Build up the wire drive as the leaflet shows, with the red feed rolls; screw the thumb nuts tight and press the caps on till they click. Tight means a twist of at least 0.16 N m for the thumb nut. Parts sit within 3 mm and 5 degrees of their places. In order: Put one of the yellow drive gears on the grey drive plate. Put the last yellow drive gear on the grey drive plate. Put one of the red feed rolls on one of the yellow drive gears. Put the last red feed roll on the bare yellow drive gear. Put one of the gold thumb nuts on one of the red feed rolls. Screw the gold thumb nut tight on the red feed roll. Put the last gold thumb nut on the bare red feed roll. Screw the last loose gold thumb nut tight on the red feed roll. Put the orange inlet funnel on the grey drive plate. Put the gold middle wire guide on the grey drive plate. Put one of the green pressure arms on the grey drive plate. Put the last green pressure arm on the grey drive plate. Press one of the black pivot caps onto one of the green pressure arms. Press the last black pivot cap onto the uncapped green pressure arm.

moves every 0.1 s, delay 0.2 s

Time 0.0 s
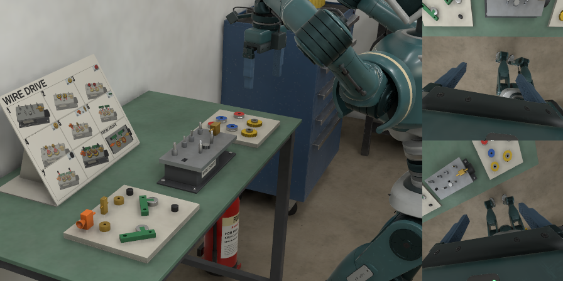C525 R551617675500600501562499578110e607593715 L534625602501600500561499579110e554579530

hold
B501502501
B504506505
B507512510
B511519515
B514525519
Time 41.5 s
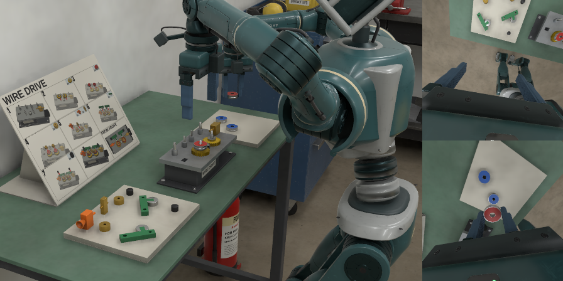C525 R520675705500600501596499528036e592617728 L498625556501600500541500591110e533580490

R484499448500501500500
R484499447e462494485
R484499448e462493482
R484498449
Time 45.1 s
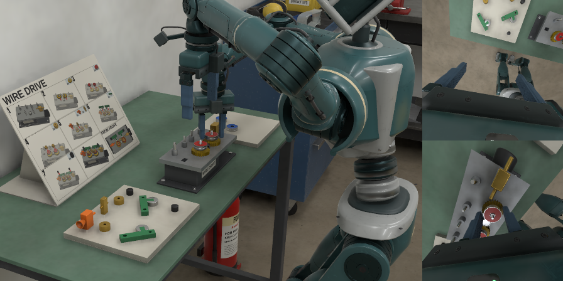C525 R505685651500600500597500525045e554620708 L498625556501600500541499591110e533579490

hold
L498500499501499500500
L495500496502497500500
L492501494504495500500
L490502492505494500500e503511491
L487503490506492500500e504514489
L484504488507490499500e502519487
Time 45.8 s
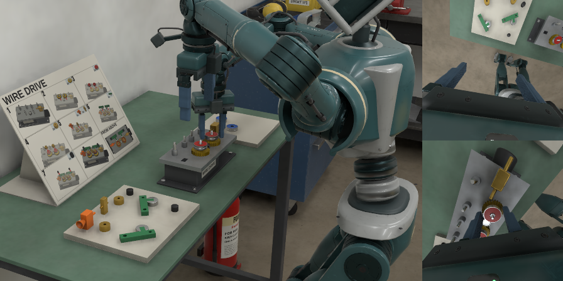C525 R505685651500600500597500525045e554620708 L496625555501600503537497593110e533582488

L482507486508489499500e500524486
L480510486509489498500e499528485
L480514487510489497500e497531487
R500500500 L478518488510488496500
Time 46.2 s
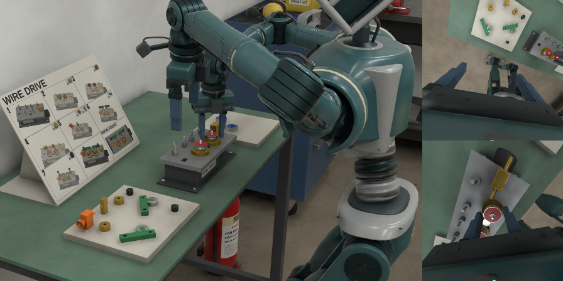C525 R505685651500600500597500525045e554620709 L489627549500599514524486596110e534590483

L477522491509489496500e491536492
L478526495509490495500e488538495
L478530501508491494500e485537499
L478533507507493493500e479537504
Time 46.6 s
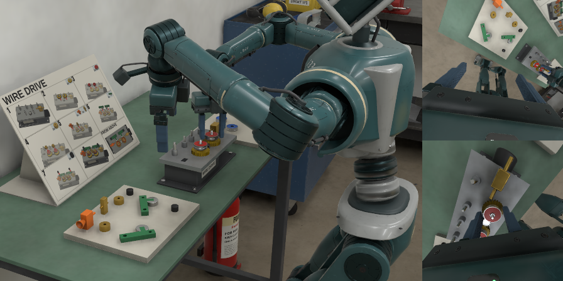C525 R505685651500600500597500525045e554620708 L480635544502595530506470595110e532605478

L479535513505495493500
Re501500500 L480535520503496494500e474533514
L482535526502498494500e471529518
Re499497499 L483533532500500495500e469522523
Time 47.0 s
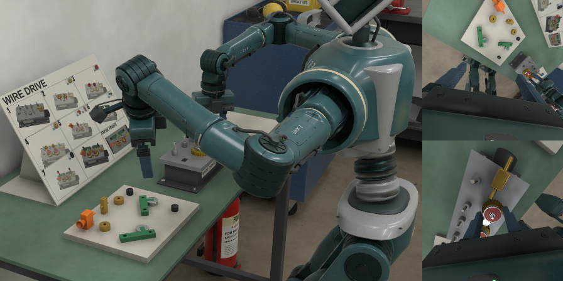C525 R505685651500600500597500525045e554620708 L470649546507591541492460591110e523622479

L485530535497501496500e468517527
L488527537495502497500e470513529
L489524537494503499500e471508531
L490521536492504501500e473501531
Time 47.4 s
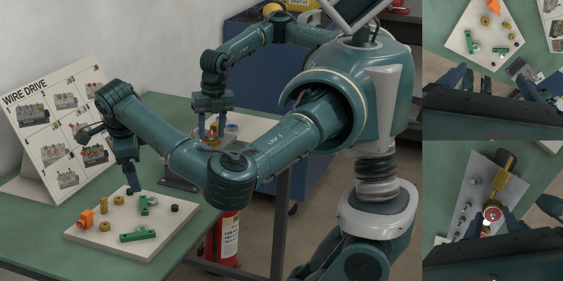C525 R505685651500600500597500525045e554619708 L462663559515590541488461591110e510632488

L491518533491504502500e475495531
L491513529490504504500e478494531
L490510526490503505500e481492530
L490507522490503506500e483488529
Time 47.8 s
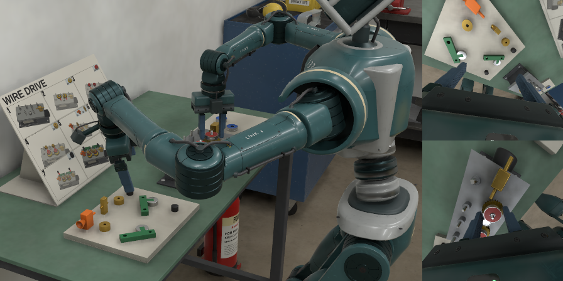C525 R505685651500600500597500525045e554619708 L457673575517594529493472596110e497633502

L490504518490503507500e487487525
L491502515491503507500e489486523
L491501512493502506500e492485518
L492500509494501506500e494489515
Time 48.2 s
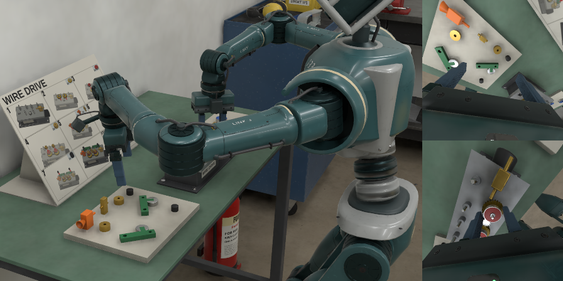C525 R505685651500600500597500525045e554619708 L453676584511599513500487599110e489629515

L493498506495501505500e495493512
L495499504496501503500e498495509
L497499502498500502500e498496506
L499500501499500501500e499498503
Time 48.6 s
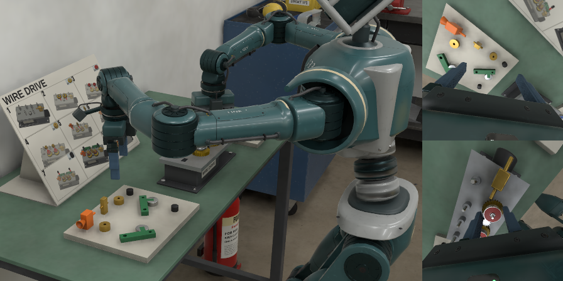C525 R505685651500600500597500525045e554619708 L449676589503600503503497600110e486624522

hold
hold
hold
R500491500 L500507500500500500460
